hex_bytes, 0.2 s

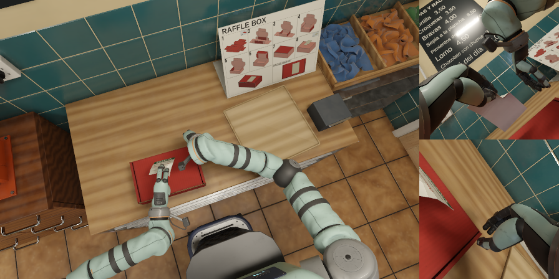R -57 881 248, 6 99 -12, -45 14 88, 17, tips 13 24 105, 17 54 105, 4 54 105. L -136 819 147, 0 59 81, 7 81 -59, 0, tips 10 -39 102, 17 -43 104, 4 -53 106. Base. Camera 1010, 0 95 30, 100 -1 0

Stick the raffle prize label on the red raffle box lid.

800800800800800800CB08008008008008008008008008008137E88738526CB6DBFE6800800800800800800800800800800800800
